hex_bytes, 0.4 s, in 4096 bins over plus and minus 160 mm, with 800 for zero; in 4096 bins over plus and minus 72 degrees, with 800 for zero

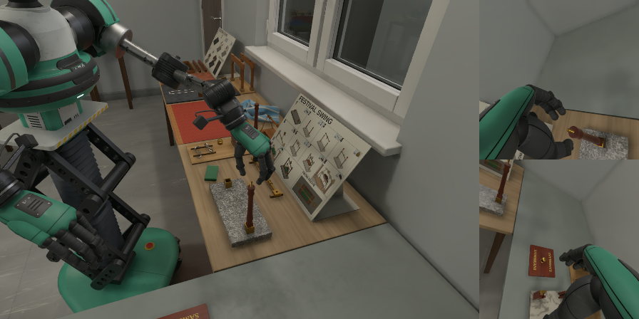R -305 439 335, 0 100 0, 99 0 -15, 96, tips 15 -12 123, 21 106 124, 4 106 125, -13 107 122, -28 104 102. L 37 458 581, 1 100 0, -85 1 52, 38, tips 15 -21 124, 24 -73 125, 7 -73 125, -10 -40 66, -21 -39 60. Base. Camera 697, 1 58 82, 100 -1 0

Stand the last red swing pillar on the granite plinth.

8008008008008008000008008008008008008008008008008008008008008008006D185A80580B8107F29A9800800800800800800800800800800800800800800800800800800
